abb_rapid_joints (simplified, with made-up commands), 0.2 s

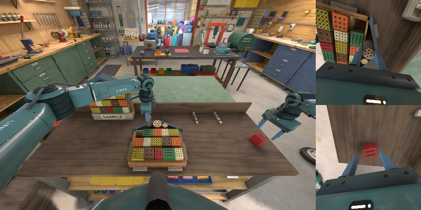R joints 70 69 -80 63 -92 79 -116, 463 -560 116, 0 1 -100, 94 34 0, 64. L joints 84 15 -93 70 -93 83 -34, 538 54 153, 0 -1 -100, 100 0 0, 33. Torso joints 471. Base. Head 0 40. Camera 114 0 589, 77 0 -64, 0 -100 0
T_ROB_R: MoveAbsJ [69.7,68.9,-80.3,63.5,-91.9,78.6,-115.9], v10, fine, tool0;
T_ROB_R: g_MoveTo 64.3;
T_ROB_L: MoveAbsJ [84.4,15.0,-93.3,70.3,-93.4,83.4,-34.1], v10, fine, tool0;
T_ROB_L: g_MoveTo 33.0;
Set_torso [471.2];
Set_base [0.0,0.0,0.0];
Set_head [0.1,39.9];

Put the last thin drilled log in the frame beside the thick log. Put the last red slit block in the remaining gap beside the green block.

T_ROB_R: MoveAbsJ [67.3,67.4,-80.8,60.8,-91.7,75.6,-117.1], v150, fine, tool0;
T_ROB_L: g_MoveTo 0.2;
Set_base [0.0,-0.1,0.0];
